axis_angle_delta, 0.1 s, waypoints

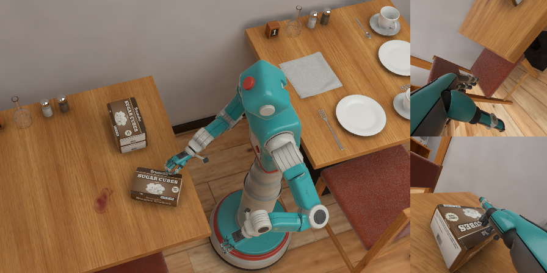R 380 -5 814, 36 46 -81, 92 -3 40, 0, tips 42 63 52, 15 53 69, 3 55 73, -9 52 70, -21 45 60. L 275 292 794, 0 0 -100, -100 0 0, 63, tips 10 8 81, 14 -69 82, 3 -70 83, -8 -70 80, -19 -69 68. Camera 680 891 2547, -22 -50 -84, -94 33 5

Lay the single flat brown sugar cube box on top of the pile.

right position: 5.1 2.3 0.1; rotation: -0.51 -0.06 0.86 13.1; thumb: 0.0 0.1 0.0; index: 0.0 0.0 0.0; middle: 0.0 0.0 0.0; ring: 0.0 0.0 0.0
left position: 0.0 0.0 0.0; rotation: 0.75 -0.63 -0.21 0.1
